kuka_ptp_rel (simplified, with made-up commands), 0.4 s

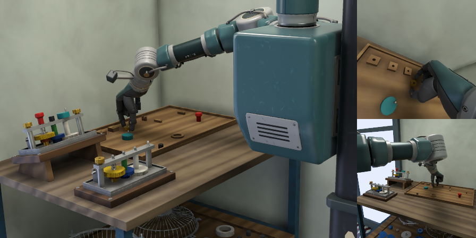R joints 93 35 -113 65 -112 49 -118, 738 -242 28, 0 1 -100, 95 -30 0, 21, tips 15 22 124, 16 72 125, 6 44 74, -10 41 66, -22 39 60. Torso joints 632. Camera -471 956 518, 62 -74 -27, -77 -64 -3

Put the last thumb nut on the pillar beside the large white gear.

PTP_REL {A1 -0.47, A2 -0.19, A3 -0.07, A4 -0.33, A5 -0.25, A6 -0.41, A7 0.21}
